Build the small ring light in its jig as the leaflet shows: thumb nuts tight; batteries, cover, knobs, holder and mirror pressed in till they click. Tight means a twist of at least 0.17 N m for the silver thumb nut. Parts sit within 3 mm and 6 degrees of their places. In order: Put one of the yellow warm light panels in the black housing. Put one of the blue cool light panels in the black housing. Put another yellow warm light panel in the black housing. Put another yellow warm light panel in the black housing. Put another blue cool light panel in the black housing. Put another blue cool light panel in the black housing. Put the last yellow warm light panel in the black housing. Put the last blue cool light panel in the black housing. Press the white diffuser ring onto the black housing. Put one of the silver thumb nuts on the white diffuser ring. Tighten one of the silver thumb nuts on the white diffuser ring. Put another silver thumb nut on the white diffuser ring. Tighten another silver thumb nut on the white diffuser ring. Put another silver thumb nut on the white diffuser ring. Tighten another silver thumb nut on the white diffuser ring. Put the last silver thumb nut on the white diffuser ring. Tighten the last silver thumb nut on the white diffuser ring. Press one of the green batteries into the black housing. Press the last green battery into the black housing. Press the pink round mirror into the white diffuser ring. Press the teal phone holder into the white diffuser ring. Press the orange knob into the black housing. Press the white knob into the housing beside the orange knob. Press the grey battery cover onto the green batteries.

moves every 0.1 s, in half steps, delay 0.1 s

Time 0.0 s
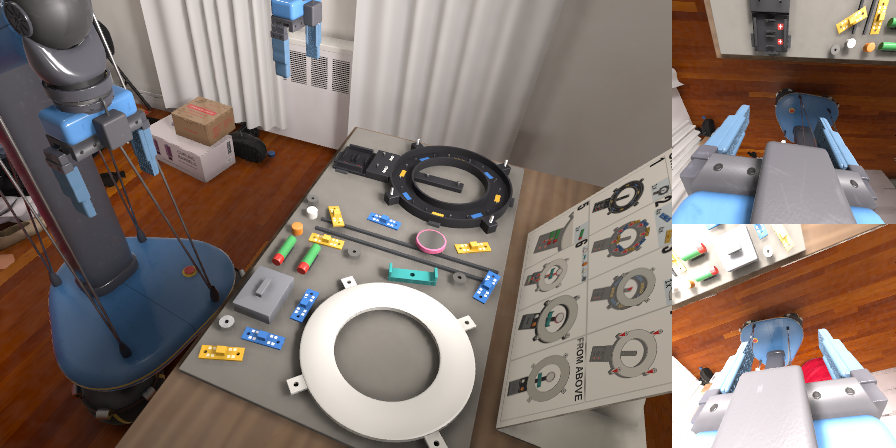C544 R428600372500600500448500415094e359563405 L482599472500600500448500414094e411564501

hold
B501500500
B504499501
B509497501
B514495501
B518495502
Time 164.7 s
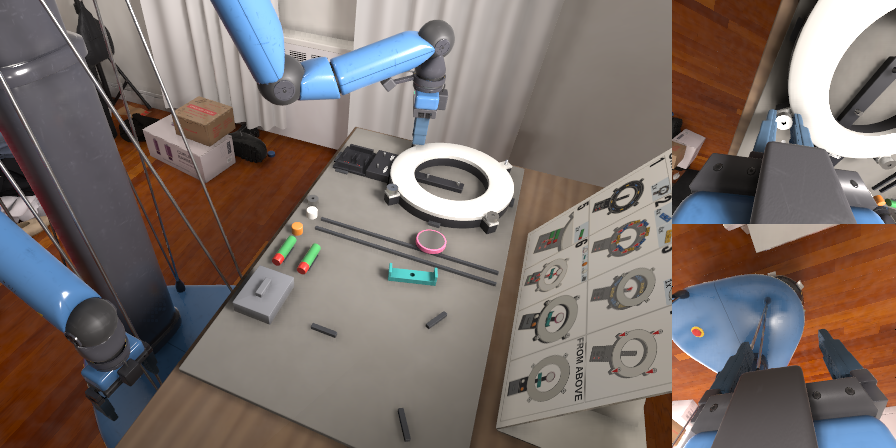C544 R406713356500600500453500412094e355598381 L551647482500600500477500403023e474603464

L499502504500608500500
L500502503501608501500
L500502503501608501500
L500502503500608500500
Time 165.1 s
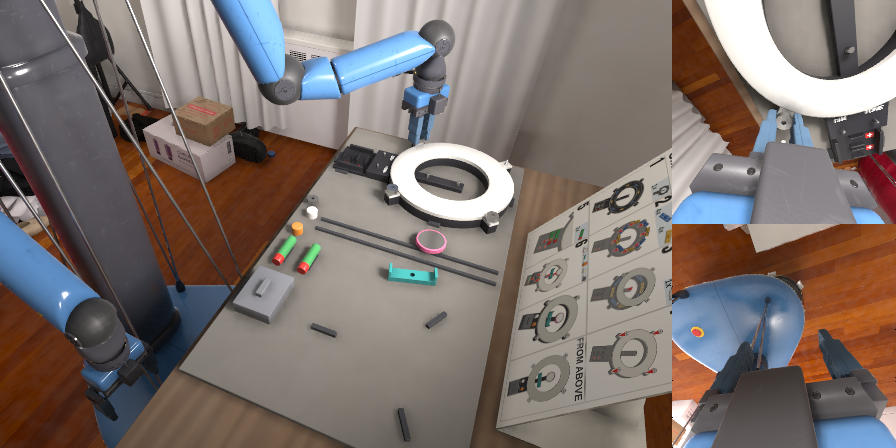C544 R406713356500600500453500412094e355598381 L551647482500600500413500451023e474603465

L500500503500608500500
L500500503500608500500
L501500504500608500500
L503500503500606500500
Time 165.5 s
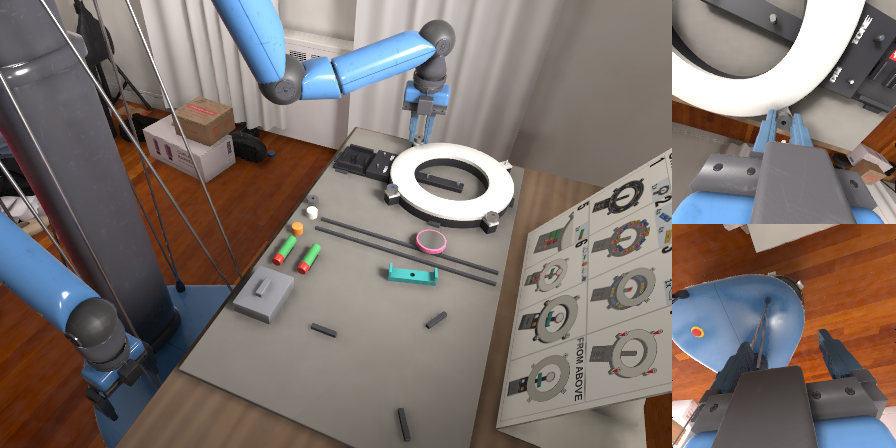C544 R406713356500600500453500412094e355598381 L551647482500600500405500530023e474603465

L503500503500606500500
L503500503500600500515
L503500503501562499505
L503500503501522499500
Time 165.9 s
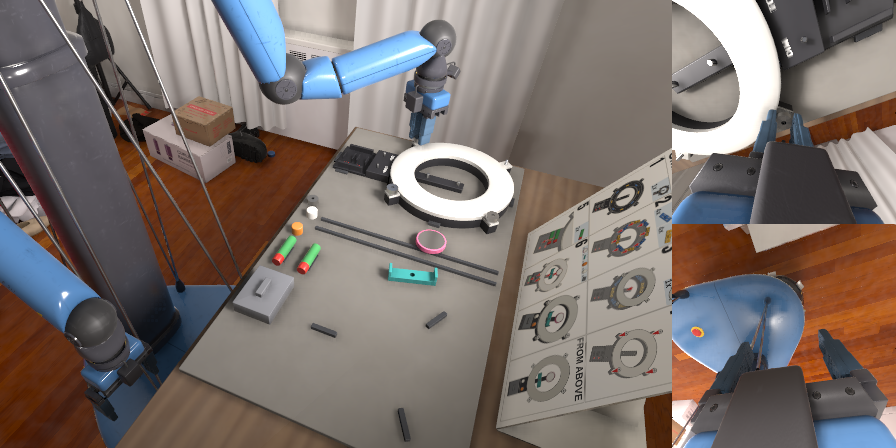C544 R406713356500600500453500412094e355598381 L551647482500600500451500587023e475603465

hold
hold
hold
L500498500500492500505
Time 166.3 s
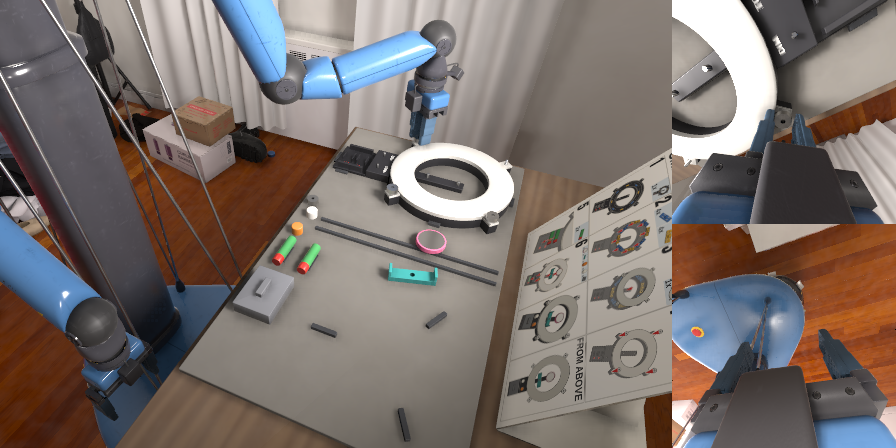C544 R406713356500600500453500412094e355598381 L552647483500600500455500589028e475603465

L497498500500454500500
L497498500500414500500
L497498500500396500500
L500500500500392500500
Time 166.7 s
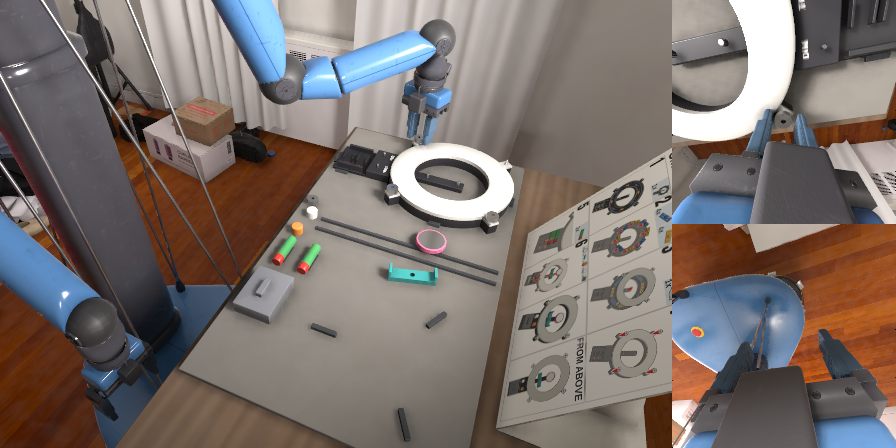C544 R406713356500600500453500412094e355598381 L551647482500600500427500569033e475603465

L500500500500392500500
L497500500500392500500
L497500500500392500500
L499500499500392500500
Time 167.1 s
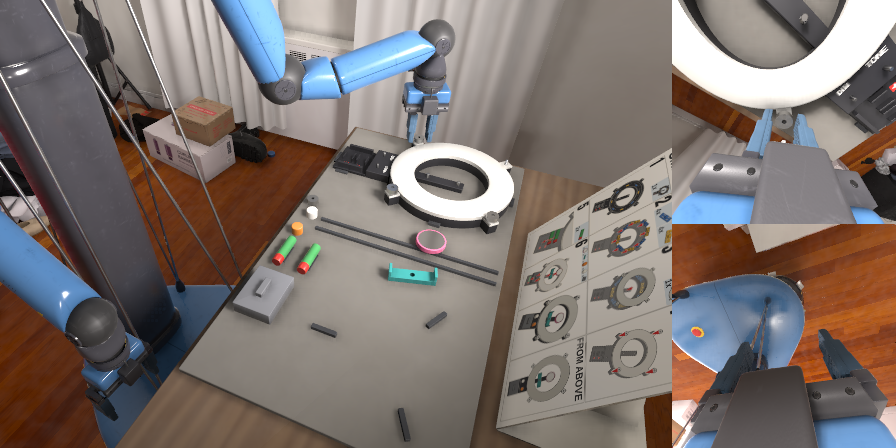C544 R406713356500600500453500412094e355598381 L551647482500600500401500483033e474603465

L500498500500392500500
L500498500500394500500
L499498499500392500500
L499500499500392500500
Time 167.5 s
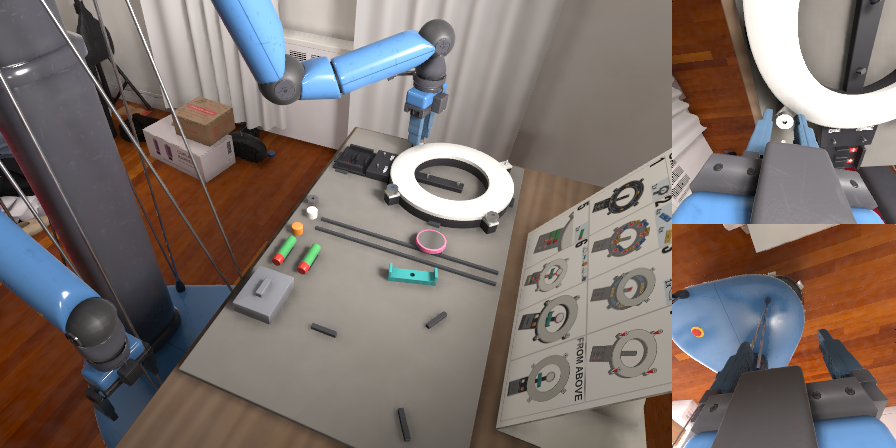C544 R406713356500600500453500412094e355598381 L551647482500600501437500422033e474603465

L500500500500392500500
L501500499499394499500
L501500499499394499500
L500500500499392501500
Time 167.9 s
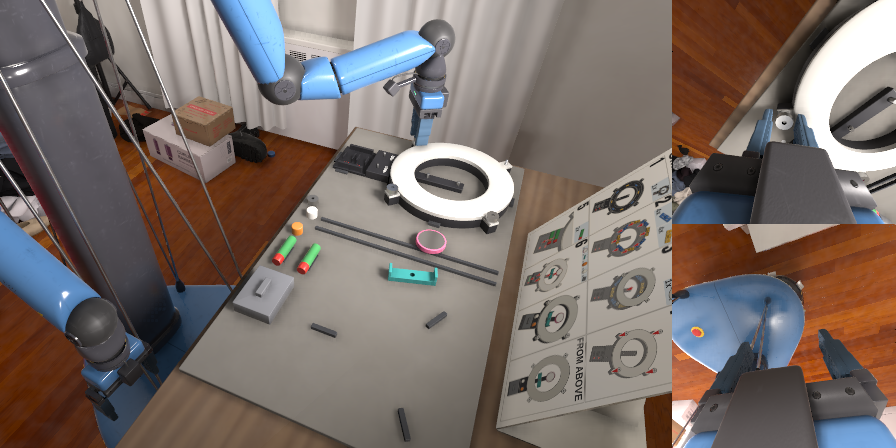C544 R406713356500600500453500412094e355598381 L551647482500600500524500403033e474603464

L500498500499392501500
L500498500500392500500
L500500500500392500500
L500500500500392500500
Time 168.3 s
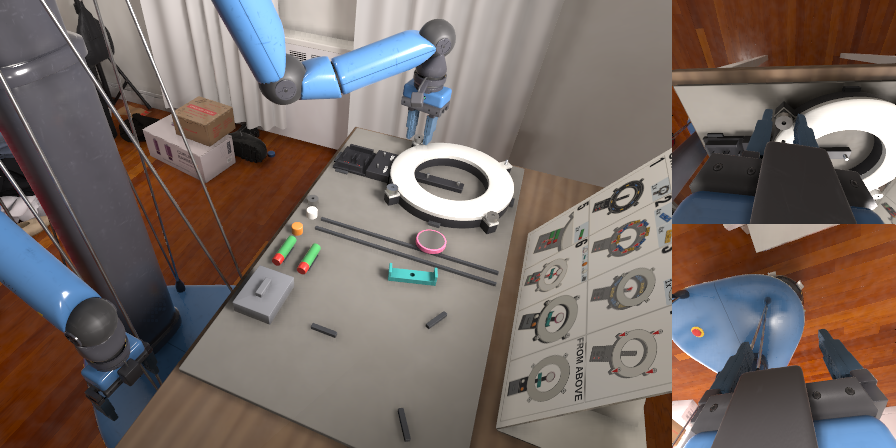C544 R406713356500600500453500412094e355598381 L551647482500600500582500443033e474603465

L500500500500392500500
L500500500500394500500
L500500500500394500500
L500498500500392500500
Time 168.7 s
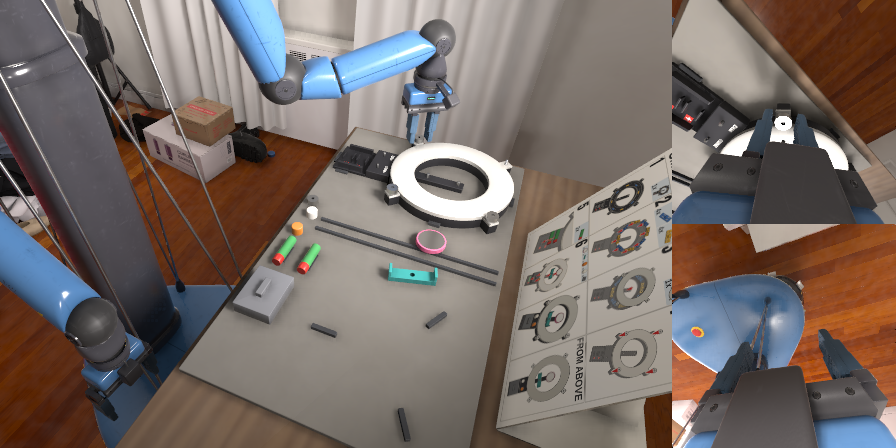C544 R406713356500600500453500412094e355598381 L551647482500600499595500531033e474603465

L500498500500392500500
L500500500500392500467
L500500500500392500500
L500500500500400500500
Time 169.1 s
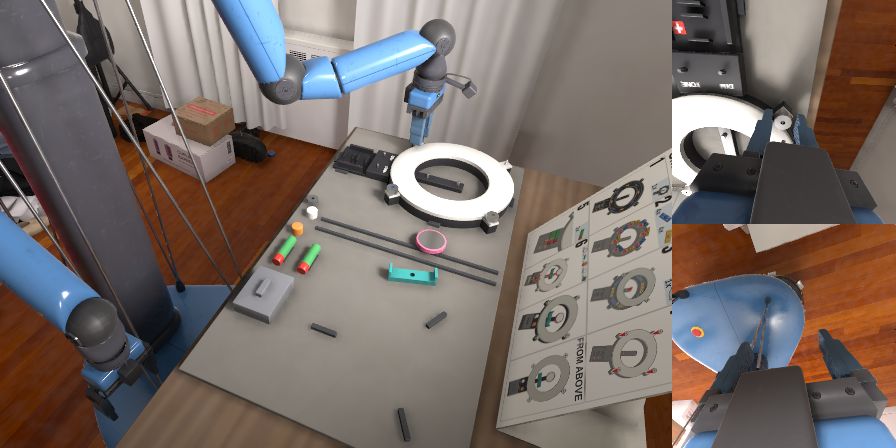C544 R406713356500600500453500412094e355598381 L551647482500600499541500591033e475603465

L500500500500438500500
hold
hold
hold
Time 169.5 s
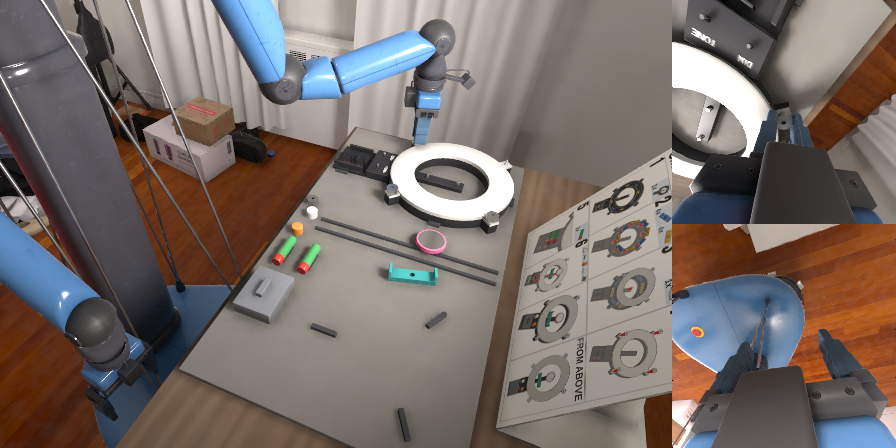C544 R406713356500600500453500412094e355598381 L551647482500600499505501600022e474603465

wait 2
L500500503501546499500
L500500503501590499500
L500500503501606501500
L500500503501608501500
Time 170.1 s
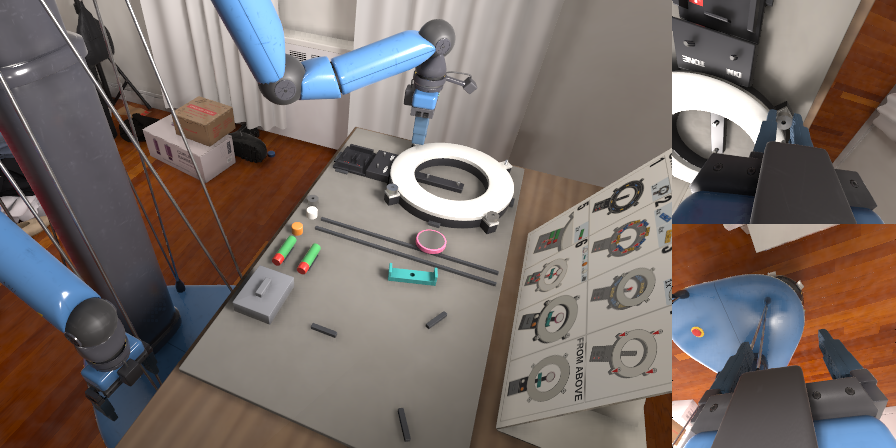C544 R406713356500600500453500412094e355598381 L551647482500600499537501593022e474603465

L500500503501610499500
L500500503501610499500
L500500503500608500500
L500500503500608500500
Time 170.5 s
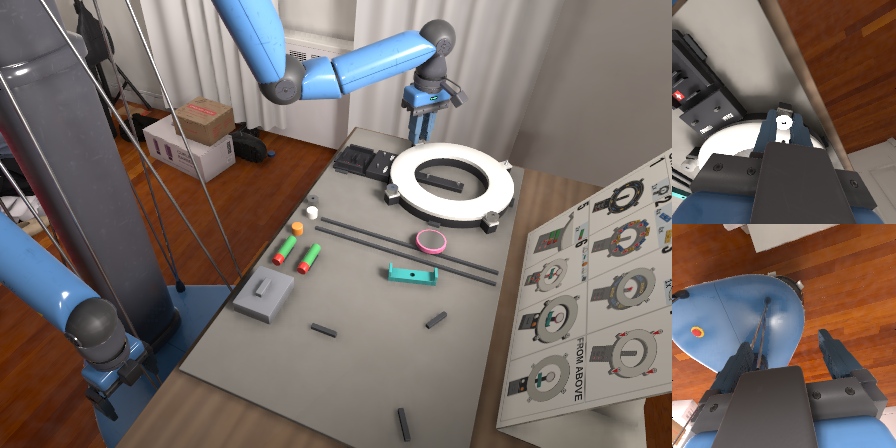C544 R406713356500600500453500412094e355598381 L551647482500600500594500535022e474603465

L500500503501610499500
L500500503501608499500
L500500503500608500500
L500500503500610500500
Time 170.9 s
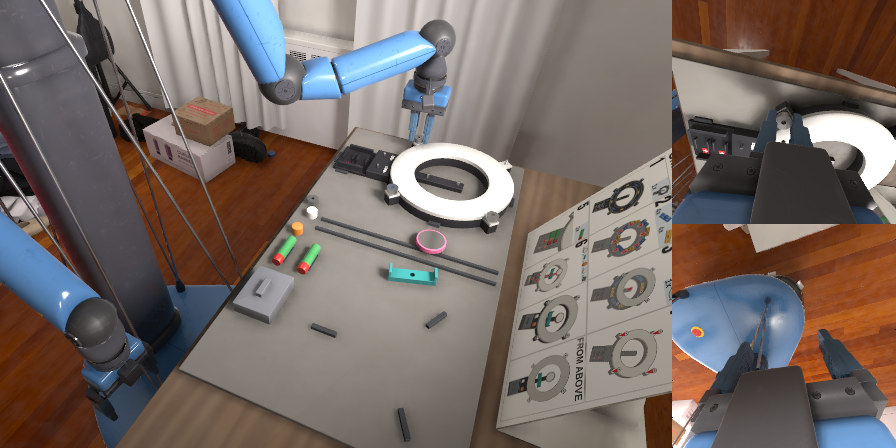C544 R406713356500600500453500412094e355598381 L551647482500600500594500465022e474603465

L500500503500610500500
L500500503500608500500
L500500503500608500500
L500500503500610500500
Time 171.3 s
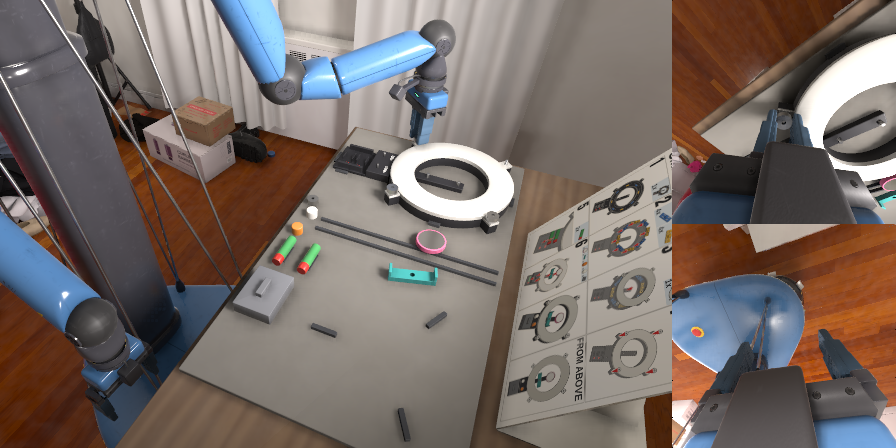C544 R406713356500600500453500412094e355598381 L551647482500600500529500404022e474603465

L500500503500610500500
L500500503500608500500
L500500503500608500500
L500500503500610500500
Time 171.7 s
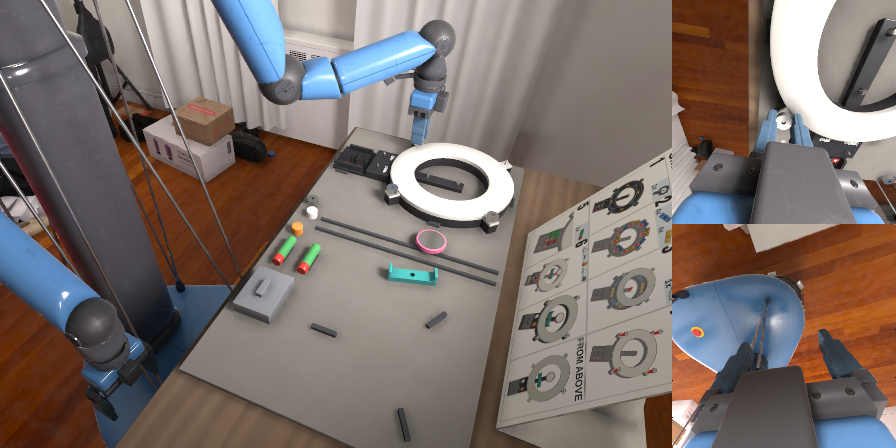C544 R406713356500600500453500412094e355598381 L551647482500600500449500414022e474603465

L500500503500610500500
L500500503500608500500
L500500503500608500500
L501500501500608500500
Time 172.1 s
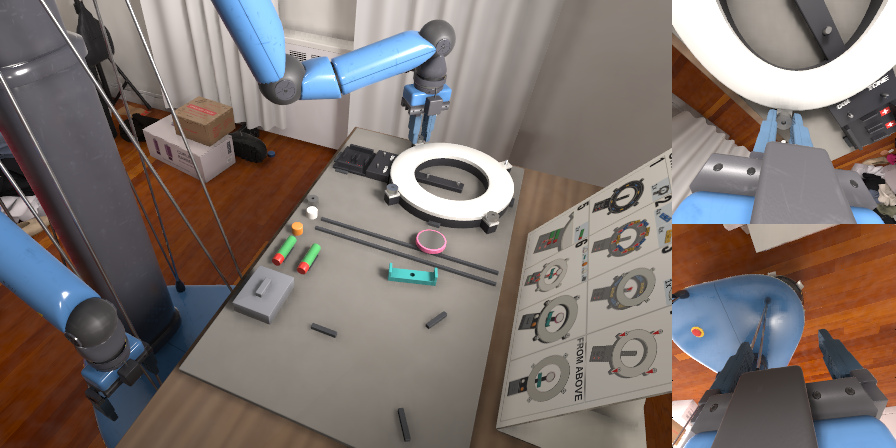C544 R406713356500600500453500412094e355598381 L551647482500600500402500479022e474603465

L501498501500610500500
L501498501500610500500
L501498501500608500500
L501500501501600499514
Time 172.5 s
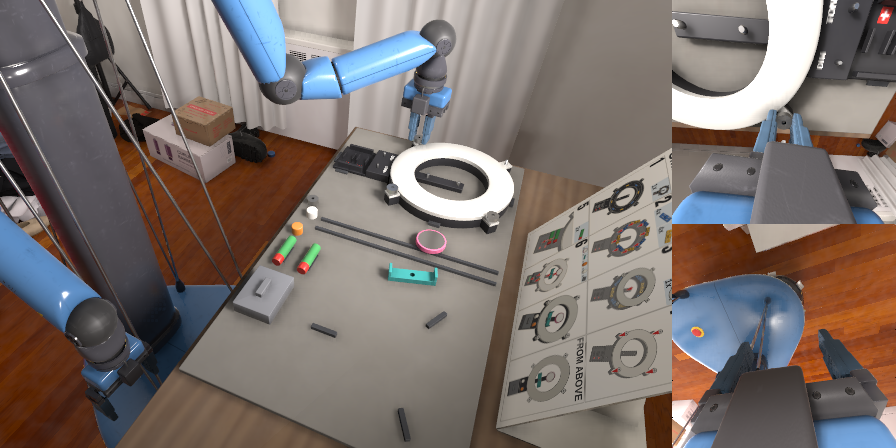C544 R406713356500600500453500412094e355598381 L551647482500600500418500557022e475603465

L501500501501564499506
hold
hold
hold
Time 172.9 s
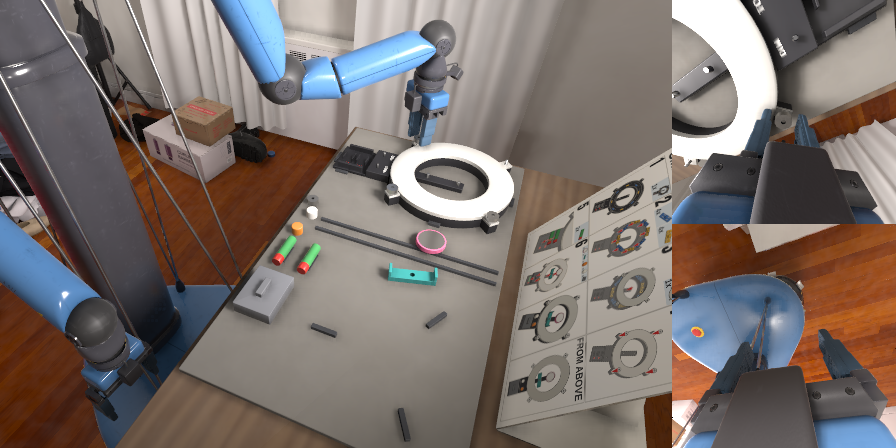C544 R406713356500600500453500412094e355598381 L551647482500600500454500589036e475603465

hold
L499498499500492500505
L499498499500454500500
L500500500500414500500
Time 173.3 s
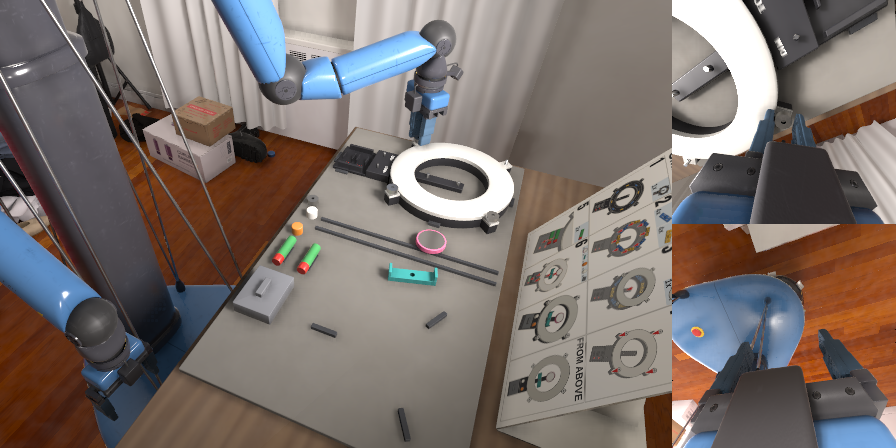C544 R406713356500600500453500412094e355598381 L551647482500600501452500588028e475603465

L500502500500398500500
L500500500499394499500
L500498500499392499500
L500498500500392500500
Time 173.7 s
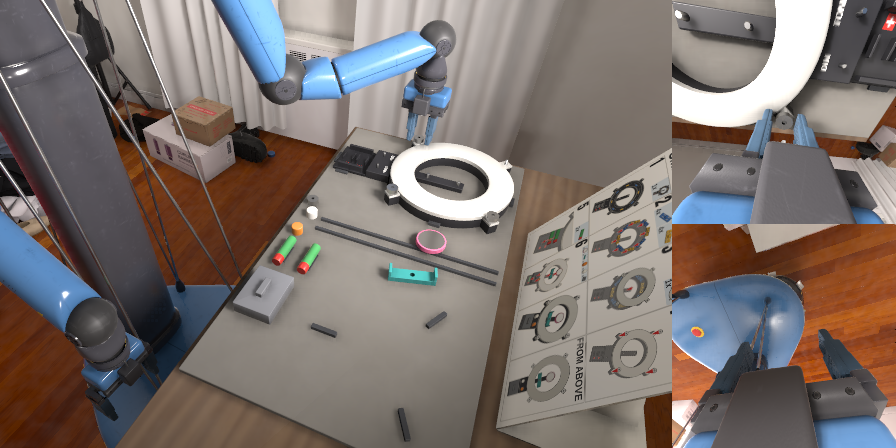C544 R406713356500600500453500412094e355598381 L551647482500600500406500534033e474603465

L500500500500392500500
L500500500500392500500
L500500500499392501500
L500500500499394501500
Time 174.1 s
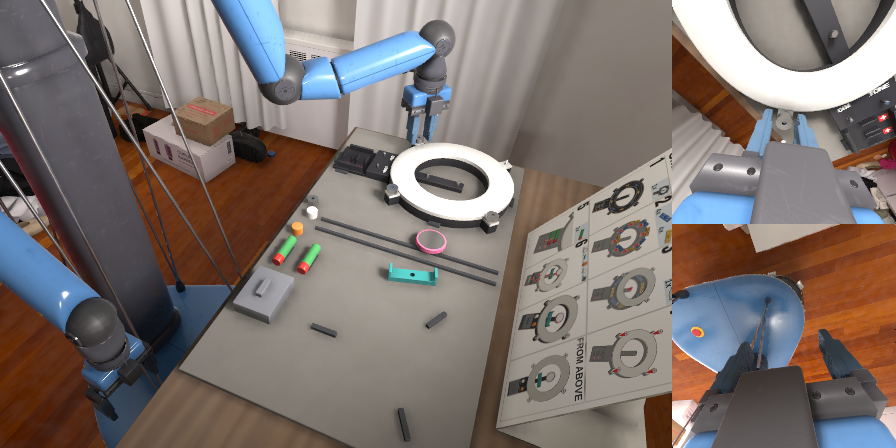C544 R406713356500600500453500412094e355598381 L551647482500600500407501463033e474603464

L499500501500394500500
L499500501500392500500
L500500500500392500500
L500498500500392500500
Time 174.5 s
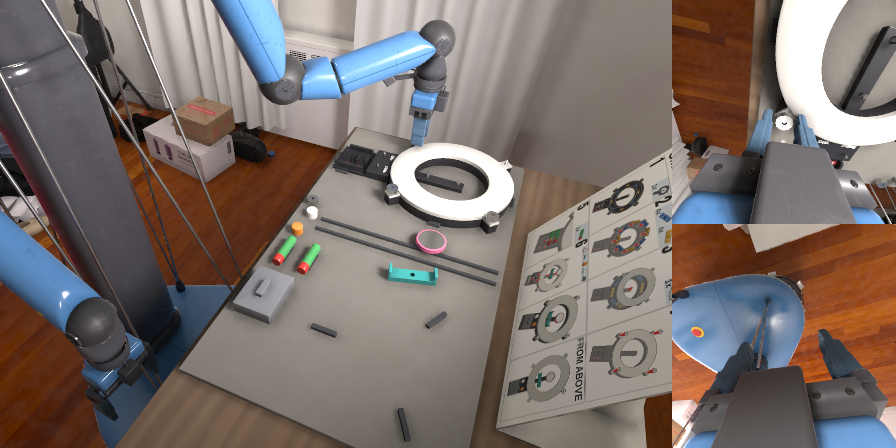C544 R406713356500600500453500412094e355598381 L551647482500600500473500404033e474603465

L500498500500392500500
L500500500500392500500
L500500500500394500500
L500498500500392500500
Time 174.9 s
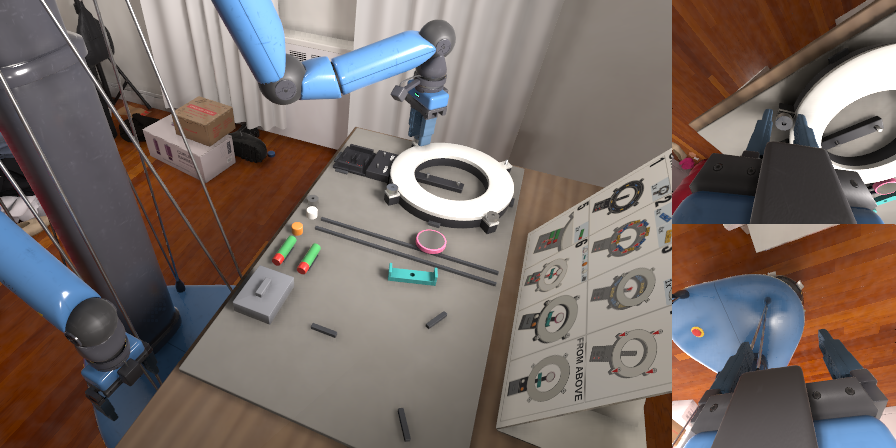C544 R406713356500600500453500412094e355598381 L551647482500600500553500415033e474603465

L500498500500392500500
L499500499500392500500
L499500499500394500500
L499500501500392500500
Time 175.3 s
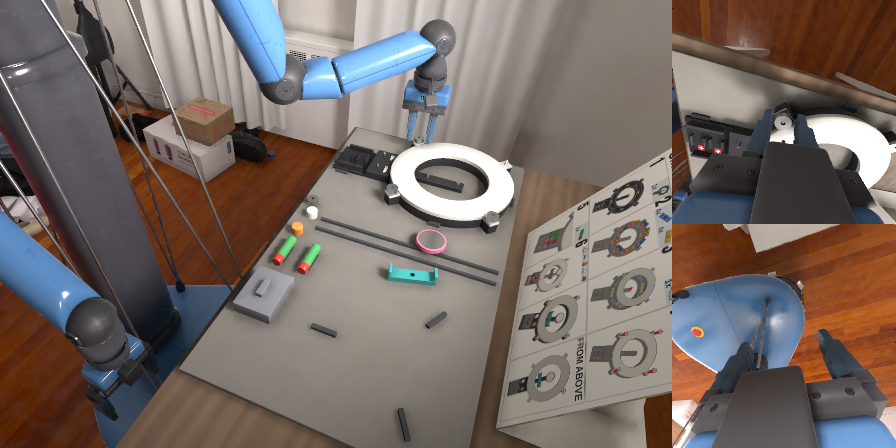C544 R406713356500600500453500412094e355598381 L551647482500600500598500481033e474603465

L499500501500392500500
L500500500500392500500
L500498500500394500500
L500498500500394500467
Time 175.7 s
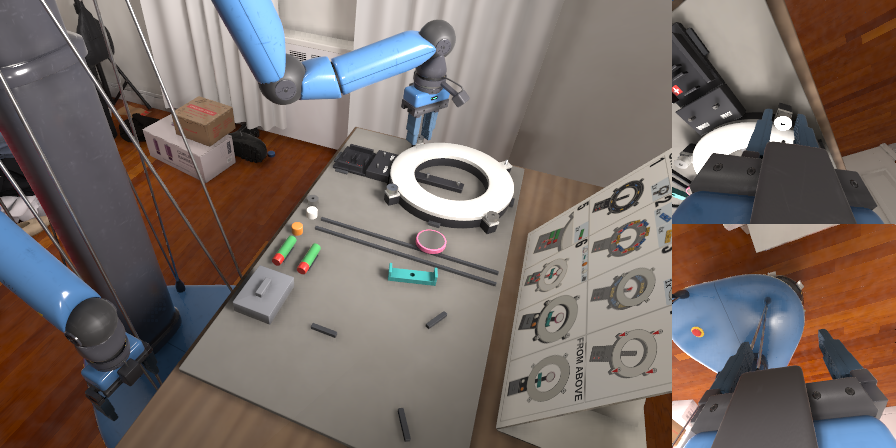C544 R406713356500600500453500412094e355598381 L551647482500600500581500559033e474603465

L500500500501392499500
L500500500501400499500
L500500500500438500500
L501500501500478500500
